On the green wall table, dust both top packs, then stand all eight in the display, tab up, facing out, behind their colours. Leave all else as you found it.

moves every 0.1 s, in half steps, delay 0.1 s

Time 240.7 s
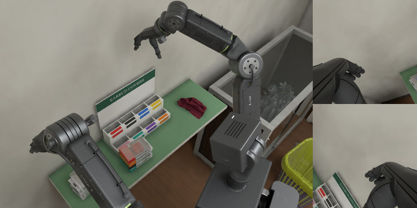C549 R498668460500600500413500549081t513490603i518589604m503589605r489590602l476588586e586661438 L440667351500600500587500452080t513510603i518411604m503410605r489410602l476412586e508660294

hold
hold
hold
hold
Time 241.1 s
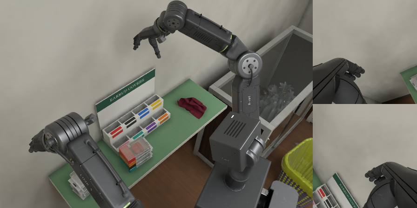C549 R499668460500600500413500549081t513490603i518589604m503589605r489590602l476588586e584661438 L441666352500600500587500452080t513510603i518411604m503410605r489410602l476412586e506660294

hold
hold
hold
hold
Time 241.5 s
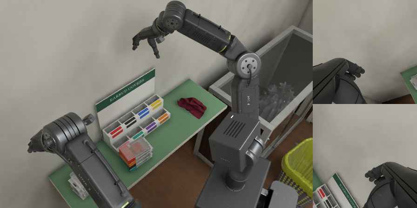C549 R497668460500600500413500549081t513490603i518589604m503589605r489590602l476588586e583661438 L440667352500600500587500452080t513510603i518411604m503410605r489410602l476412586e506660294

hold
Lt500502499i500497498m500499499
Lt500509496i500490495m500493497r500497498l500499499
Lt500515491i500481489m500488493r500492496l499494496
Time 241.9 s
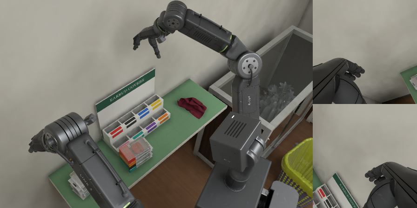C549 R498668460500600500413500549081t513490603i518589604m503589605r489590602l476588586e583661438 L440667352500600500587500452080t513512603i518410604m503410605r489410602l476412586e506660294

Lt499516489i500483489m500486491r500484490l499489491
Lt498512490i500491492m500486489r500483488l498486488
Lt500508493i500495494m500489492l498487487
Lt501504496r500493494
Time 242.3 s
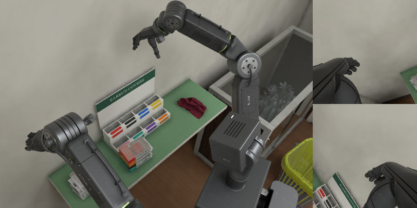C549 R498668460500600500413500549081t513490603i518589604m503589605r489590602l476588586e583661438 L440667352500600500587500452080t512528592i518393593m503394594r489394592l475402578e506660294

Lm500497498l499495494
R501500499 L501500499l500498497
L500504503
L494512514499504499500
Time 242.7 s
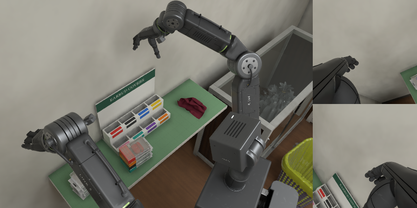C549 R498668460500600500413500549081t513490603i518589604m503589605r489590602l476588586e583661438 L440667352500600500587500452080t513531589i518390590m503389591r489389588l475396572e506660294

L488528531497508497500
L480548552499514496500l499498497e457520524
L473570573497518494500e440532530
L468590591499522493500e424546536
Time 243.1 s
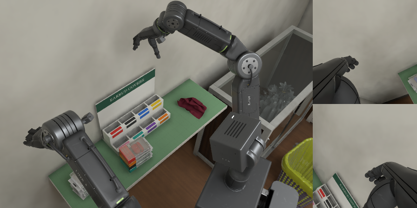C549 R498668460500600500413500549081t513490603i518589604m503589605r489590602l476588586e583661438 L438672357502600499585498447080t513531589i518390590m503389591r489389588l475397572e503662297

L465610602502526490500e414558543
L466628612505528487500e406574546
L472644618510530485500e401590547
L476658620516530482500e401608547
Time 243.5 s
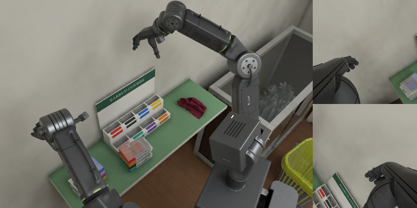C549 R498668460500600500413500549081t513490603i518589604m503589605r489590602l476588586e583661438 L432690375508600498576493435080t513531589i518390590m503389591r489389588l475396572e490670303

L482666614522528479500e404626545
L485672606526524478500e410642539
L488672592529518475500e422656531
L488672578533512474500e434666524
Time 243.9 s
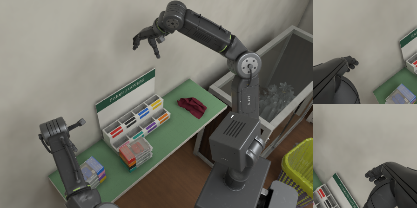C549 R498668460500600500413500549081t513490603i518589604m503589605r489590602l476588586e583661438 L429717394519598506564492423080t513531589i518390589m503389591r489389588l474396572e475689311

L487670559536504474500e450670512
L485666539536498474500e466672502
Re493502501 L481660521535490475500e480670494
L477654502532484475500e496662487
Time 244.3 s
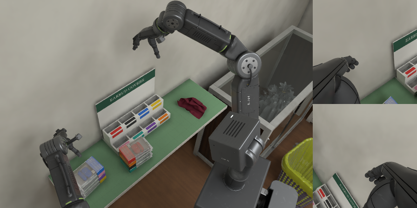C549 R498668460500600500413500549081t513490603i518589604m503589605r489590602l476588586e584661438 L427745405534591523561497420080t513531589i518390589m503389591r489389588l474396571e465715314

L476646487529478478500e506652483
L474636473523476481500e517636478
L475624463520476483500e523618475
L478610460514476486500e526598478
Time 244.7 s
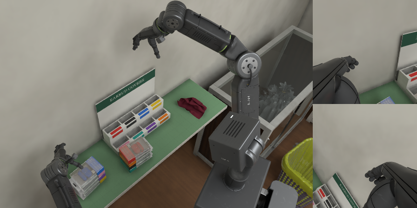C549 R498668460500600500413500549081t513490603i518589604m503589605r489590602l476588586e584661438 L423768404542581540569501428080t513531589i518390589m503389591r489389588l474396571e465740311

L484594460512480489500e525580479
L488574464507482493500e522562485
L491552473506488494500
L495530483503492497500
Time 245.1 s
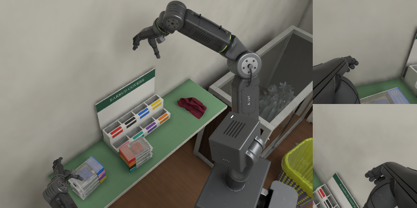C549 R498668460500600500413500549081t513490603i518589604m503589605r489590602l476588586e584661438 L419783398541576550577500436080t513531589i518390589m503389591r489389588l474396571e470755306

hold
hold
hold
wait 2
L504496499
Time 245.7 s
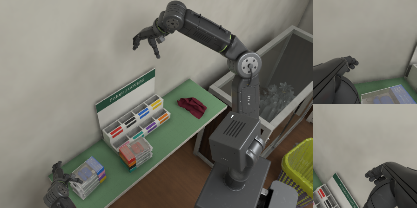C549 R498668460500600500413500549081t513490603i518589604m503589605r489590602l476588586e584661439 L419786397541575552578500438080t513531589i518390589m503389591r489389588l474396571e471758305

L506496497
hold
hold
hold
hold
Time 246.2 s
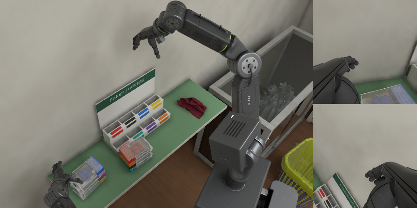C549 R498668460500600500413500549081t513490603i518589604m503589605r489590602l476588586e584661439 L419786396541575552578500438080t513531589i518390589m503389591r489389588l474396571e471758305

R500506503
R495522513496504498500
R488552528490508496500e481524532
R481586546483514491500e475542555
R475624563476518490500e471560574
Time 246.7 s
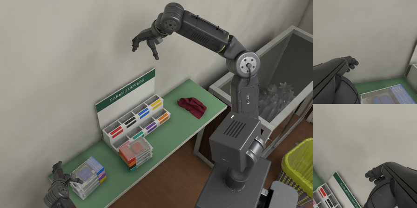C549 R496673462501600497414503551081t513490603i518589604m503589605r489590602l476588586e583662440 L419786396541575552578500438080t513531589i518390589m503389591r489389588l474396571e471758305

R474660577472526488500e473578590 L501498501
R483694586471532487500e478600601
R495722590468538487500e486622607
R511742592468546487500e502642606
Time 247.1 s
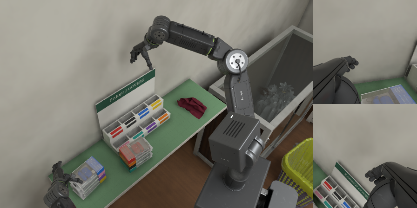C549 R492700475507598480423518561081t513490603i518589604m503590605r489590602l476588586e579673454 L419786397541575552578500438080t513531589i518390589m503389591r489389588l474396571e471758305

R535758591469554488500e516656601
R562766591475562488500e540666589
R593764588480568488500e565668571
R623752585487572490500e589662550
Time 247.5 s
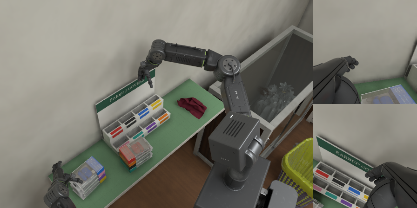C549 R497742490505592462447535577081t513490603i518589604m503590605r489590602l476588586e582698471 L419786397541575552578500438080t513531589i518390589m503389591r489389588l474396571e471758304

R652732581496576490500e613644528
R678704579504578490500e627616509
R696670572514578489500e635586487 Le500502508
R706632568523574489500e632554473
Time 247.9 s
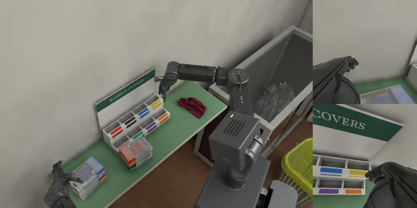C549 R522780503492591459486539591081t513490603i518589604m503590605r489590602l476588586e599722477 L419786397541575552578500438080t513531589i518390589m503389591r489389588l474396571e471758304

R705592561530568488500e628526466
R697556555534560489500e617506457
R680528547536550488500e599486458 Le498500507
R656504539536540488500e580474459
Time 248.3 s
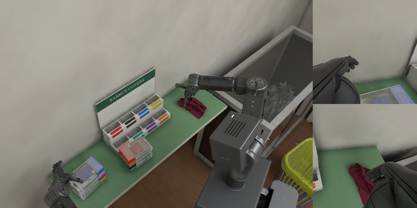C549 R555796515486597479524524594081t513490603i518589604m503590605r489590602l476588586e622729472 L419786397541575552578500438080t513531589i518390589m503389591r489389588l474396571e471758305

R631488533533530488500e560464465
R601478525530522491500e543466473
R573480516521514493500e530472479
R544484508514508495500e514482489
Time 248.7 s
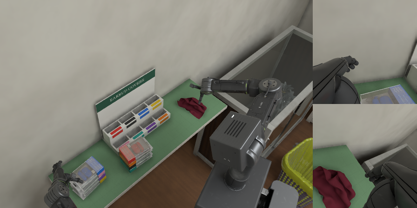C549 R576795521489599500541505591081t513490603i518589604m503590605r489590602l476588586e634724465 L419786397541575552578500438080t513531589i518390589m503389591r489389588l474396571e471758305

hold
hold
R503498497
hold
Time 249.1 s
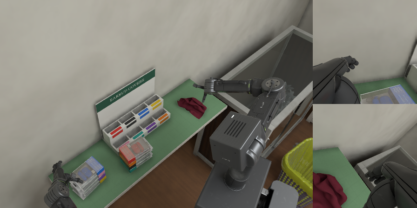C549 R580794522491600504543500590081t513490603i518589604m503590605r489590602l476588586e636722464 L419786397541575552578500438080t513531589i518390589m503389591r489389588l474396571e471758305

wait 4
R500496494
hold
hold
hold
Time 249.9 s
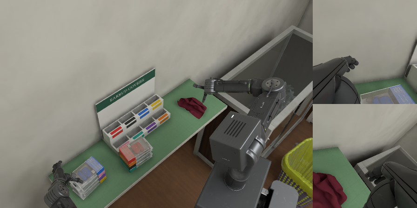C549 R580793522491600504543500590081t513490603i518589604m503590605r489590602l476588586e637722464 L419786397541575552578500438080t513531589i518390589m503389591r489389588l474396571e471758305

R499500499 L502502496i500500501m500501501r500501501l500500499
R486512514500498500500 L502520496t500498502i500501501r500502501
R470528532500496500500 L502540496t500494504i500503502m500503501r500506505l501503503
R449540554501496499500 L500554497t500496504i500505504m500505504r500505504l501503503
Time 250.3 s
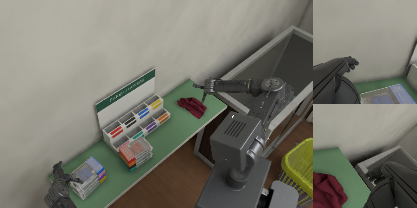C549 R579794523491600504543500590081t513490603i518589604m503590605r489590602l476588586e636722464 L419787397541575552578500438080t513530590i518391590m503390592r489390589l475397573e471759305

R438546565t500501500i500499500r500499500 L500554497t500497503m500505504r500504504
R436556564501500501500m500499500 L501538499t500499502i500504503m500504504r500503502
R445564550503504503500l500499500 Lt500499501i500503502m500503502
R467568529503506503500 Lt500498502i500502502
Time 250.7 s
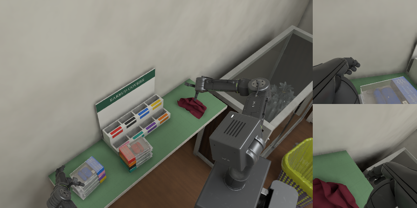C549 R570803533491600503542500591081t513491603i518588604m503589605r489589602l476588586e625729470 L419796397541575552578500438080t513526594i518396594m503395596r489396593l476402578e473762307

R484564512 Lt500498501i500502501m500502501
R496544501l500499501 L502498496t500491505i500506503m500504502
R500524497 Lt500499500i500501501m500501500
Lt500494503i500503502m500502500
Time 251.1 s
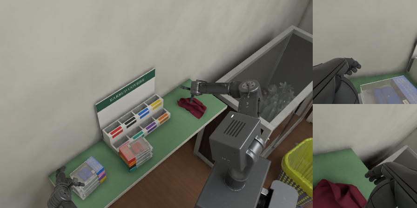C549 R566813536491599505544500590081t513491603i518588604m503589605r489589602l476587586e617735473 L419796397541575552578500438080t513521597i518400597m503398598r489396593l476402578e473762306

Rl500501500 Lt500504498i500497499m500498499
hold
hold
hold
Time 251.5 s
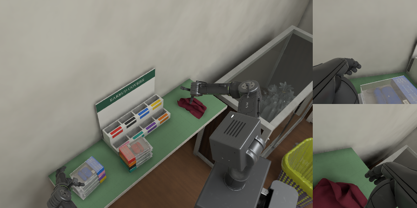C549 R566813536491599505544500590081t513491603i518588604m503589605r489589602l477586587e617736473 L419796397541575552578500438080t513523596i518398596m503397597r489396593l476402578e473762307

hold
L500500494
hold
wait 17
R501534499 L504524507500502500500
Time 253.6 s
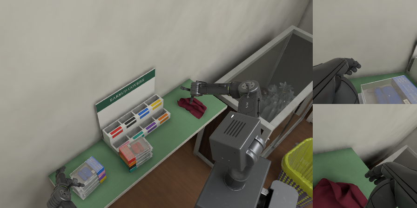C549 R566813536491599505544500590081t513491603i518588604m503589605r489589602l477586587e617736473 L419796396541575552578500438080t513524596i518397596m503397597r489396593l476401577e473763307

R501568499 L508550517500506500500
R501588499 L509562521500508500500
R501584499499500499500 L508556520
R501566499 L507542513499504501500
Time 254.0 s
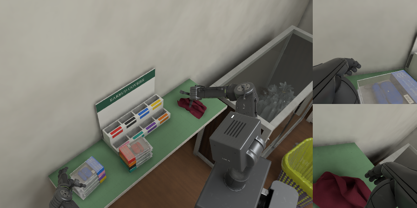C549 R567824536491599505544500590081t513491603i518588604m503589605r489589602l477586587e613740474 L420803399543575551576500435080t513524595i518397596m503397597r489396593l476401577e474764311

R502548496t500507501i500494501m500497500r500497500l500497501 L507530507t500498502i500504503m500502502r500502502l500503502
R502528496t500509501i500491501m500495500r500495500l500496502 L506518503500502500500t500492505i500510506m500508506r500507505l500508506
Rm500495500l500495502 L504508502t500488507i500514508m500512508r500511507l500511508
Rt500506500i500494500m500495500r500495500l500495502 L503502500i500514506m500513506r500512507l500509506
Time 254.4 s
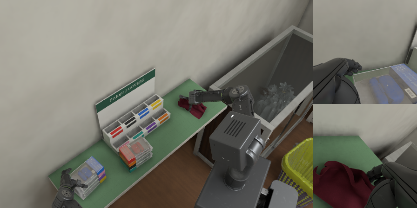C549 R567832536491600504544500590073t513498604i518581605m503585605r490585602l477581589e609744474 L421809401543575550575500434080t513520598i518403600m503401600r490400596l477408583e475766315

Rt500506500i500495500m500495500r500495500l500495502 L503502500t500499501i500504502m500503501l500502501
Rt500506500i500495500m500495500r500495500l500495501 L503502500t500493502i500507503m500506502r500509502l500502501
Rt500507500i500494500m500495500r500495500l499495500 L504502499t500484503i499510503m500506501r500508501l499501501
Rt500506500i500495500m500495500r500495500 L504502499t500476504i499515504m500509502r500506500
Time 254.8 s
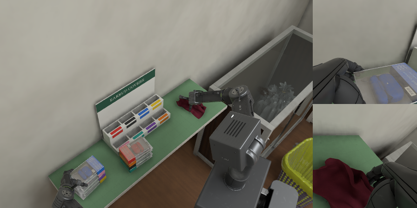C549 R567832536491600504544500590061t513504604i518575605m503579605r490580602l478573592e609745474 L421809401543575550575500434080t513514602i518410604m503410605r490413602l477417588e475766316

Rt500505500i500495500m500495500r500495500 L504504499i499516504r500503501
Rt500505500i500495500m500495500r500495500l500497500 Lt499480503i499517504m500505501r500504501l500501500
Rt500504500i500495500m500495500r500495500l500494500 L503506500
Rt500504500i500495500m500495500r500495500 Li498516504
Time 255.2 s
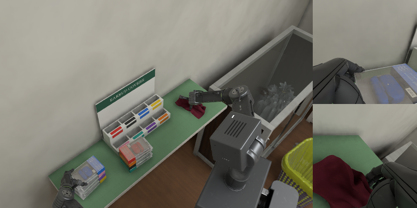C549 R567832536491600504544500590048t513511604i518569605m503573605r490574602l477569592e609745474 L421809401543575550575501434080t514510603i519411604m503415606r489414602l477418589e475766316

Rt500504500i500495500m500495500r500495500l500496500
Rt500504500i500495500m500495500r500495500l500495500 L504506499
Ri500495500m500495500r500495500l500495500
Rt500503500i500495500m500495500r500495500l500495500
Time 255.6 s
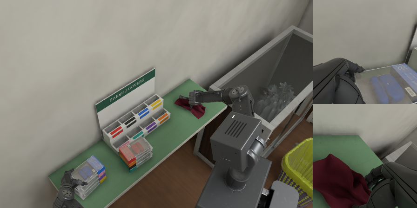C549 R567832536491600504544500590038t513515604i518563605m504567605r490568602l477562592e609745474 L421809402543575550575501434080t514509603i520412605m503414606r489414602l477418589e475766316

Rt500503500i500495500m500495500r500495500l500495500
Rt500504500i500495500m500495500r500495500l500495500 Lt497482502i496515503m501507500r501505501
Rt500504500i500495500m500495500r500495500l500495500
Rt500504500i500495500m500495500r500495500l500495500
